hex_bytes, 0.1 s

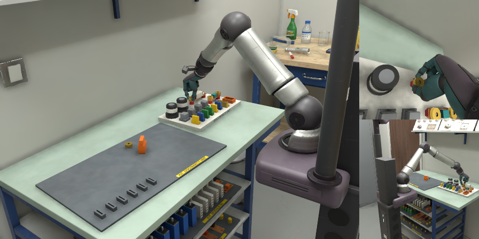R 26 602 1562, -1 100 0, -57 0 82, 9, tips 14 29 124, 17 62 125, 6 45 63, -10 43 56, -22 42 51. Base. Camera 654, -2 41 91, 100 4 0

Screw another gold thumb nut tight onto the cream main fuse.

8068088058017FC82CFFF800800800800800800800800800800800800800800800800800800
